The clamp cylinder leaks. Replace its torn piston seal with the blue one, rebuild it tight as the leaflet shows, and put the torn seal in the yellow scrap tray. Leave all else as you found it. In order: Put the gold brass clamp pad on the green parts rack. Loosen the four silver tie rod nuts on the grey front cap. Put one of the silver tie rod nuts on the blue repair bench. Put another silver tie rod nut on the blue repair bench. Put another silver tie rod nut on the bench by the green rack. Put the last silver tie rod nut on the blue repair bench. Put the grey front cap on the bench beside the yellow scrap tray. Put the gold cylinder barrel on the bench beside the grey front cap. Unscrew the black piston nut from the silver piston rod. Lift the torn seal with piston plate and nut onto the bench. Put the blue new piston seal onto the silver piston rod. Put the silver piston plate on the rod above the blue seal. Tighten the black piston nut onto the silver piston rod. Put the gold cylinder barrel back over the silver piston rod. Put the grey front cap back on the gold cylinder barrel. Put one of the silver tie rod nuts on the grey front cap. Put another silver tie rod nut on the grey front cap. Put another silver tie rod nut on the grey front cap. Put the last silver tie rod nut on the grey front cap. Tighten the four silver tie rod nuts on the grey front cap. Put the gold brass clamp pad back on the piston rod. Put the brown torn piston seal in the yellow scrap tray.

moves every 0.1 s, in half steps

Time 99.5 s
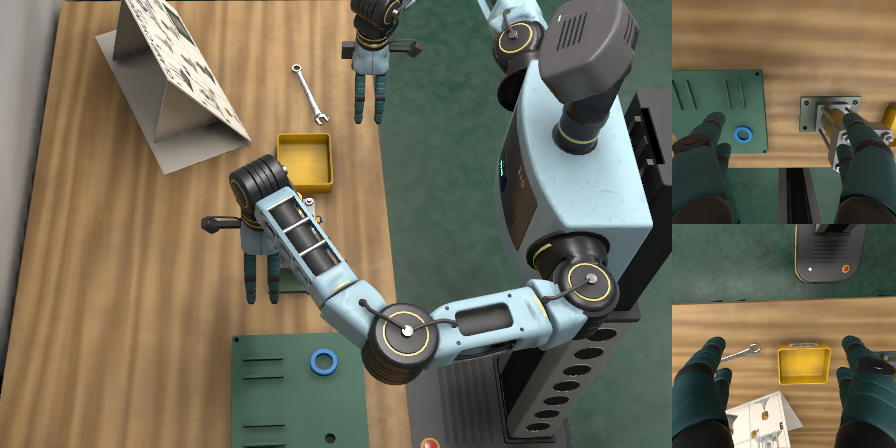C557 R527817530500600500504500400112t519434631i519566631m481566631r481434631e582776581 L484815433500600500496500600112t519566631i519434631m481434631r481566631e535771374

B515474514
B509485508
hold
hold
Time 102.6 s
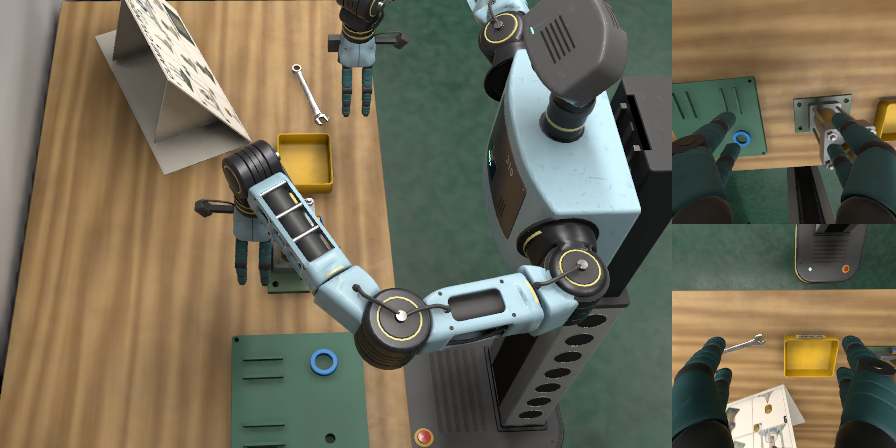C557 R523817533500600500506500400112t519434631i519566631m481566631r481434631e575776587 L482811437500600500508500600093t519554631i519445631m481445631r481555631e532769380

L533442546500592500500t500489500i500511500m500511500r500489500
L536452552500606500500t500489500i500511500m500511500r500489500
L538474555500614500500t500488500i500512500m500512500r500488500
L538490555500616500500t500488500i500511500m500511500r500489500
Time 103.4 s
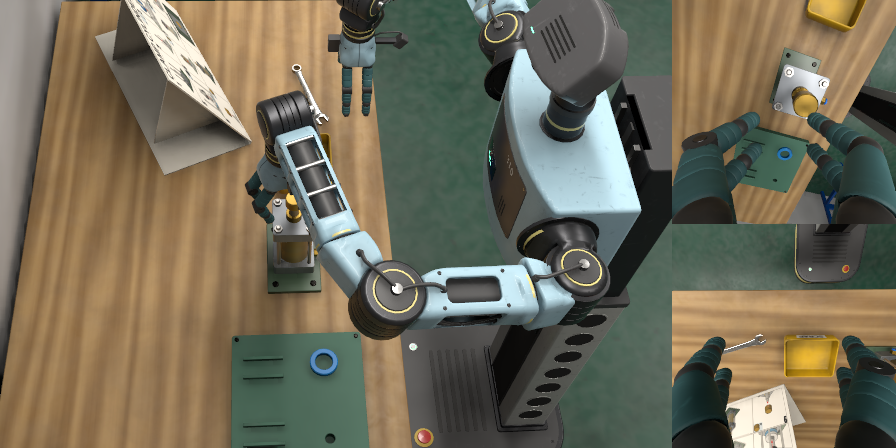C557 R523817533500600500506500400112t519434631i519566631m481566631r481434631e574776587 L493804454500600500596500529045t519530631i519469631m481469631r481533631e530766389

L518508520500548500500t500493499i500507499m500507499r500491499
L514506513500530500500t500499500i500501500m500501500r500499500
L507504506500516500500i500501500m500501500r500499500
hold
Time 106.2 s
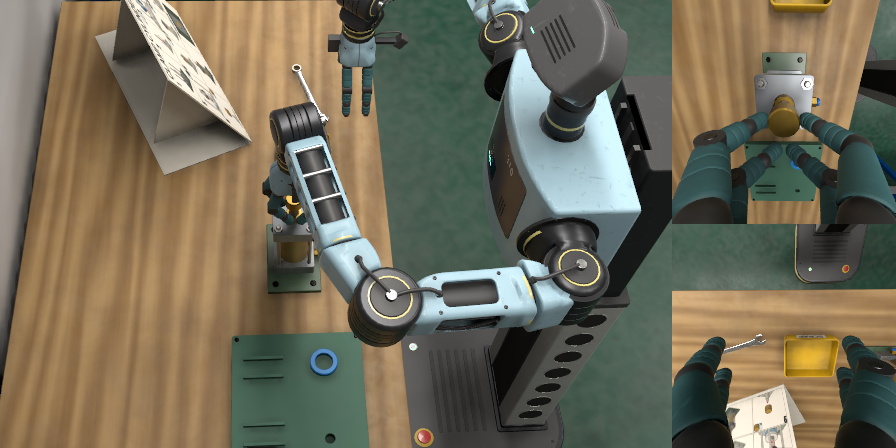C557 R523817533500600500506500400112t519434631i519566631m481566631r481434631e575776587 L497813457500600500600500506028t519522631i519478632m481491631r481510631e530771389

Lt500499499i500502499m500501499r500499499
Lt500488496i500518494m500514492r500486492
Lt500482494i500527489m500523486r500477486
Lt500487495i500522491m500518490r500482490
Li500521492r500483491
Lt500488496
hold
hold
L502498498
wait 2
L502496498
hold
L500496498502500500500
hold
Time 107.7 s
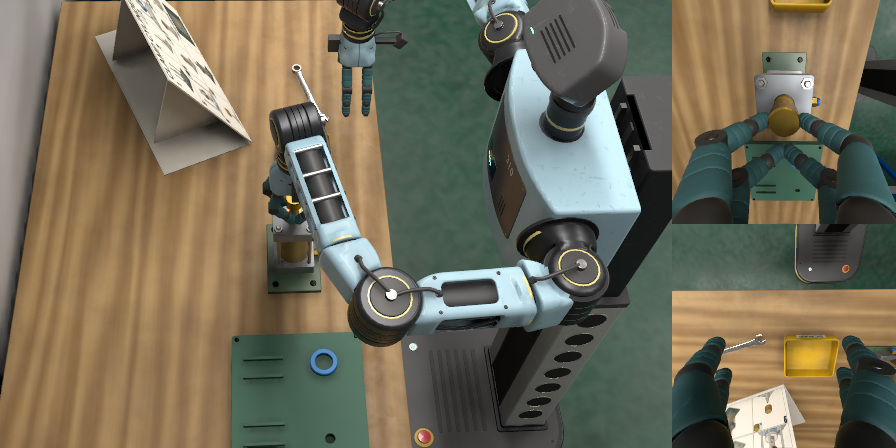C557 R523817533500600500506500400112t519434631i519566631m481566631r481434631e575776587 L497813457500600500600500506024t518520630i519480631m481495630r481506630e530771389

hold
hold
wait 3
L502488498
L502476498
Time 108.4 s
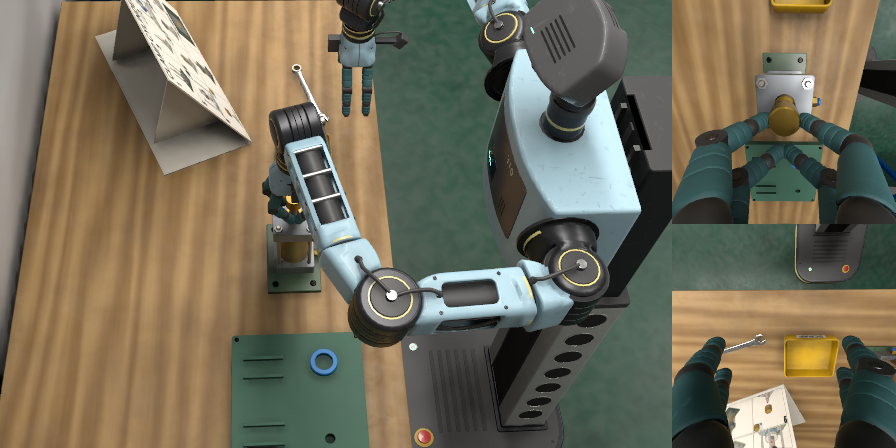C557 R523817533500600500506500400112t519434631i519566631m481566631r481434631e575776587 L497813457500600500600500506024t518520631i519480631m481495630r481506630e530771389

L502462498
L504454499t500484494i500525489m500521488r500479488
L504454499t500481492i500528486m500524484r500476484
L505454497t500478491i500532483m500528481r500472481e504470503
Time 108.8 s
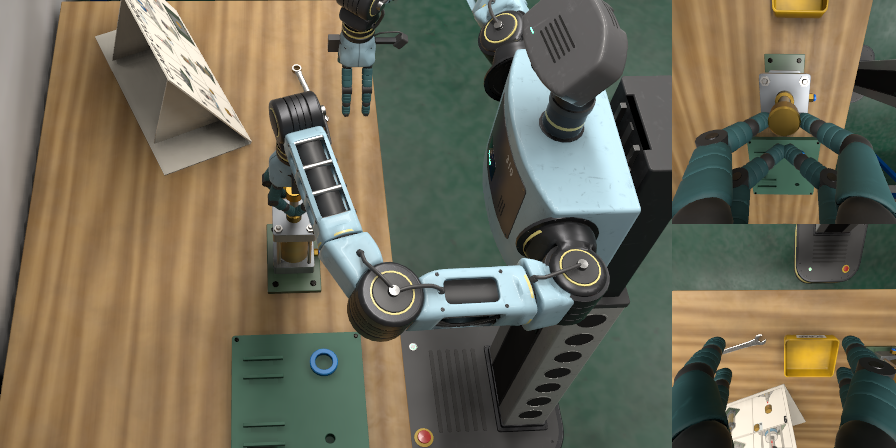C557 R523817533500600500506500400112t519434631i519566631m481566631r481434631e575776587 L497807457500600500600500506023t518520630i519480631m481495630r481505630e530768389

L503462496t500476489i500536480m500531478r500469478e503468505
L503470496t500474487i500539476m500533474r500467474e503470505
L502478498t500473487i500541474m500535472r500465472e504478503
L502482498
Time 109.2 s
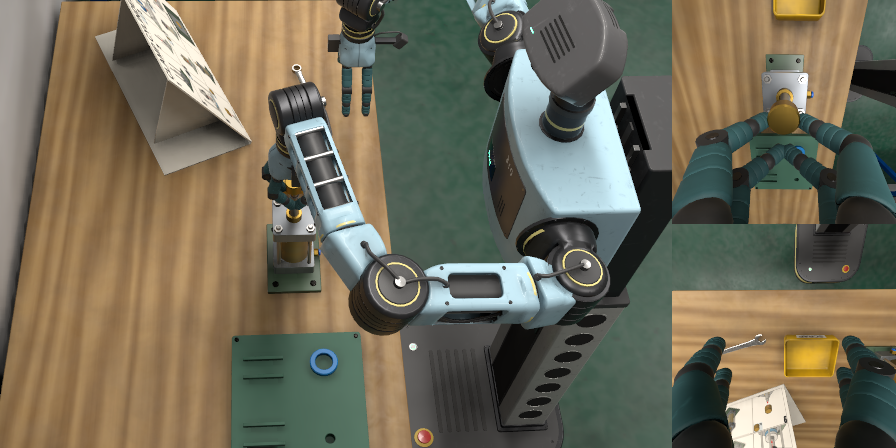C557 R523817533500600500506500400112t519434631i519566631m481566631r481434631e575776587 L497801457500600500600500506021t518518630i519481631m481496629r481505629e531763390

L502488498t500474487
L502494498
L502500498
hold
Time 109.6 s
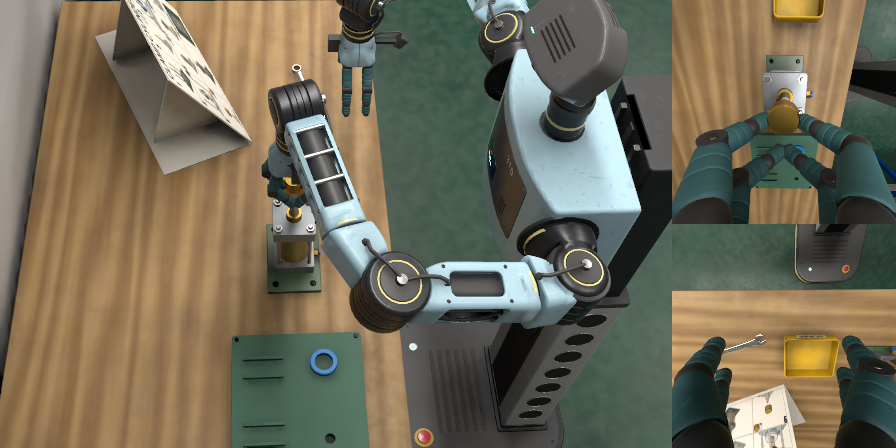C557 R523817533500600500506500400112t519434631i519566631m481566631r481434631e574776587 L497801457500600500600500506021t518518630i519481631m481496629r481505629e531762390

hold
R497494483t500506500i500494500m500494500r500506500 L503486495
R492492468t500512500i500488500m500488500r500512500 L504478491
R481486441t500511500i500489500m500489500r500511500 L502490472
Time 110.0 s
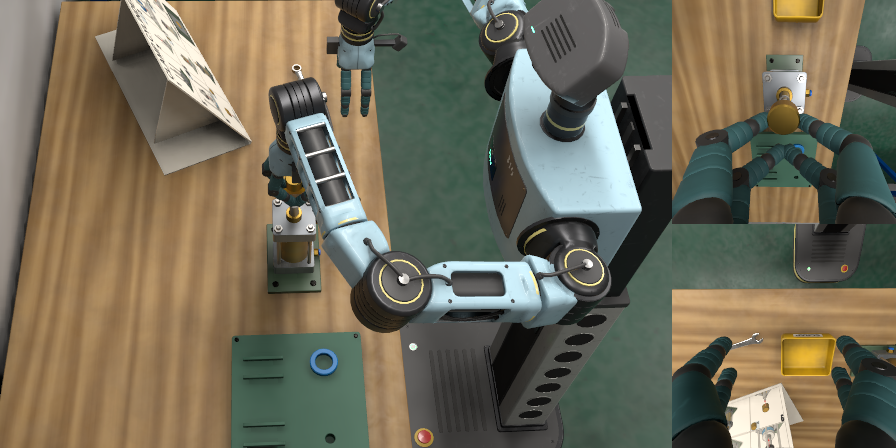C557 R522816530500600500506500400099t519443631i519558632m481558632r481442632e572778586 L497799456500600500600500506021t518518630i519481631m481496629r481505629e531761390

R473482421t500511500i500489500m500489500r500511500e395550454 L501518447
R465478401t500511500i500489500m500489500r500511500e381534441 L500548420
R460476386t500510500i500490500m500490500r500510500e380506430 L502566402
R459474379i500489500m500489500r500511500e384480421 L502578390
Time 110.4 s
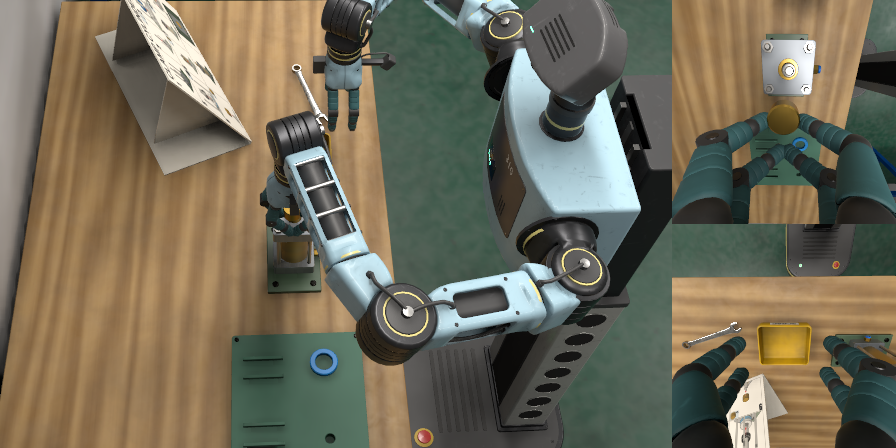C557 R516814516501600500506500400076t519455631i519547632m481547632r481453632e553785577 L496805446499600500600501506021t518518630i519481631m481496629r481505629e533765379

R460472377i500498500m500498500r500502500e393460415 L503582384
R460472377t500508499i500489499m500489499r500511499e406444413 L504586382
R459472379t500500499i500500499m500500499r500500499e418430412 L503586384e532524443
R459474379t500498500e431420406 L503586384e551542423
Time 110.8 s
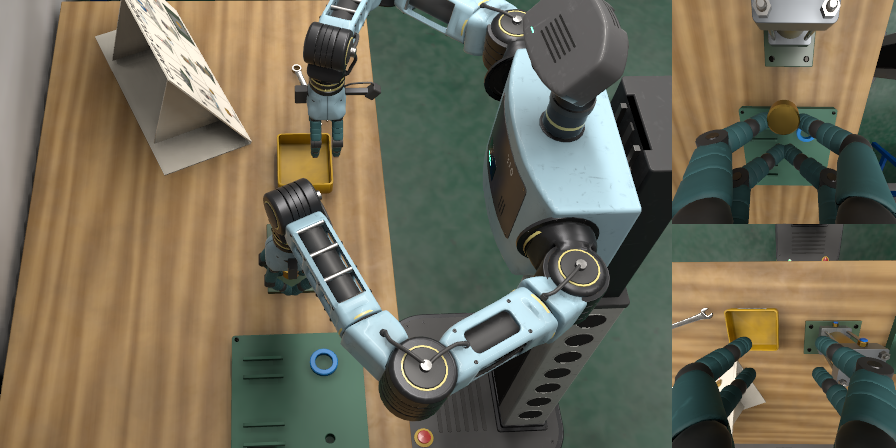C557 R508809493501600501507501400064t519460631i519540631m481540631r481460631e536776563 L496822424500600500600500506021t518518630i519481631m481496629r481505629e540772363

R459474379r500496500e444418403 L501584384e556542434
R457476379e452428396 L502584382e558544434
R457480381e459450392 L501584384t501475488i499541473m500534472e556532444
R459490390 L503582388
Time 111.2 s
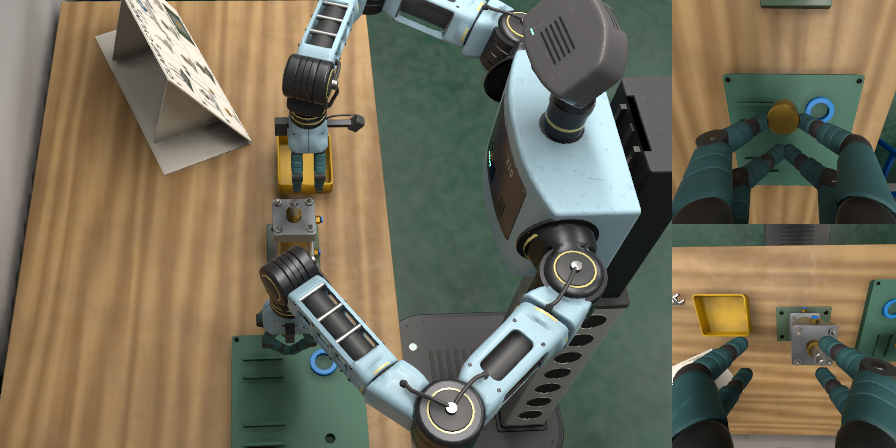C557 R501805472501600501506501400069t519457631i519542631m481542631r481457631e526764545 L496836404500600501600500506021t519518630i519481631m481496629r481505629e550778352

R466504405 L502578398
R476524436 L502570413
R488542467 L502564431
R496544491 L503556458
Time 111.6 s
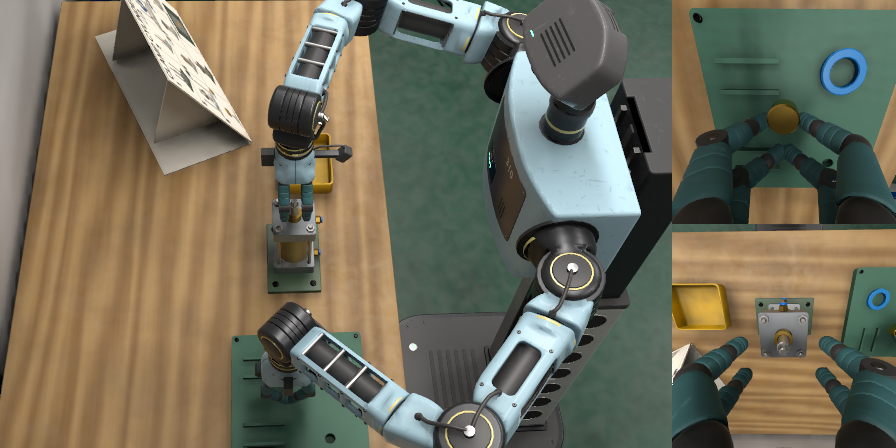C557 R496809461501600501506501400069t519457631i519542631m481542631r481457631e523764532 L496849389500600501600500506021t519518630i519481631m481496629r481505629e558782346

R502532500 L502548480
R502518502 L503536496
L502524500
R502502502 L502512500
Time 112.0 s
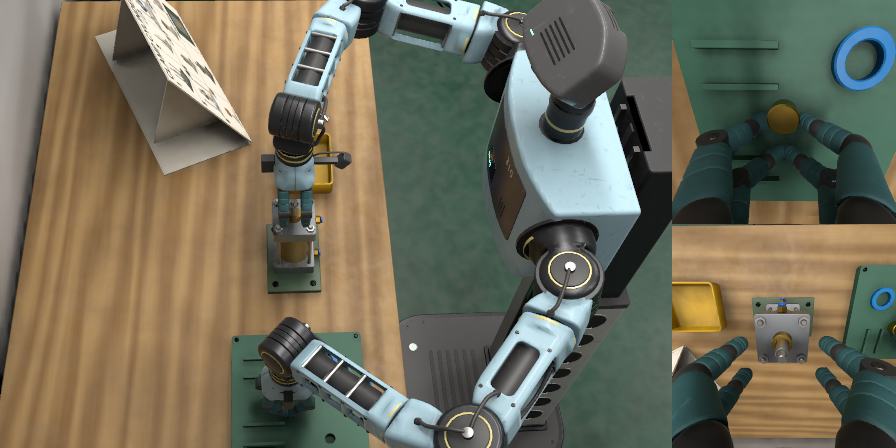C557 R496813461500600500506500400069t519457631i519542631m481542631r481457631e523766532 L496855387500600501600500506021t519518630i519481631m481496629r481505629e559784346

hold
hold
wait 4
R504498503
hold
